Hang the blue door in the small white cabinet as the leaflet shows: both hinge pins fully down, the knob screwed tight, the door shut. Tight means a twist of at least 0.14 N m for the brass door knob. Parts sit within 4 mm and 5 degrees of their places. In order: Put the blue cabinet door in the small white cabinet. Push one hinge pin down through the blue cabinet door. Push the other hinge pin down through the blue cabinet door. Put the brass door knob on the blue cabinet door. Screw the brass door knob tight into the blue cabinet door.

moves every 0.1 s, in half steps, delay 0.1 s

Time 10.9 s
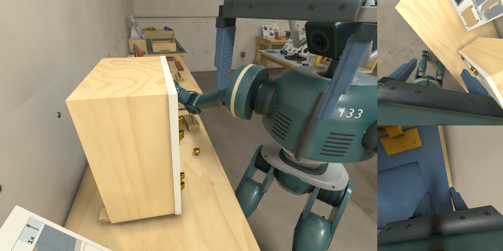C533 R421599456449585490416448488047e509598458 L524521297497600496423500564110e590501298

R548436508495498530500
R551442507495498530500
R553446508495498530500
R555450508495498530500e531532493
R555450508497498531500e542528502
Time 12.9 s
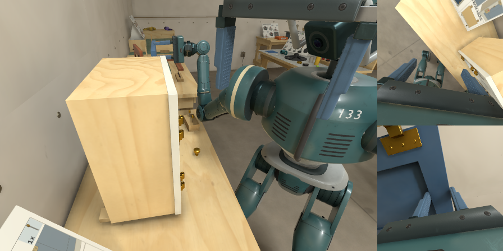C533 R462536475401502485498400501047e523609457 L524521297497600496423500564110e590502299

R501438552499506504500
R501456535499506502500
R500478515
hold
hold
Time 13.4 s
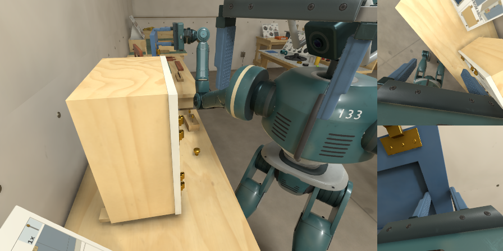C533 R462525485401501489499400501047e520597465 L524521297497600496423500564110e590502299

hold
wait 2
R502496501
R504496501
R503494499500500504500
hold
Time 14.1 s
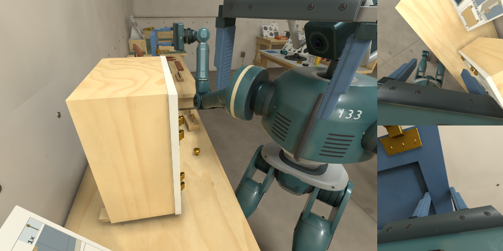C533 R462525485401501489499400501047e520597465 L524521297497600496423500564110e590502299

R501496498499500502500
B499500500
B496503501
B490507502
B483513504
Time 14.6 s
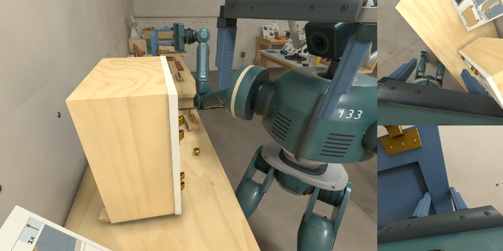C533 R463525485401500489500400501047e520597465 L525521298497600496423500564110e591502299

B476518506
B469523508
B463527509
B459530510
B456533511
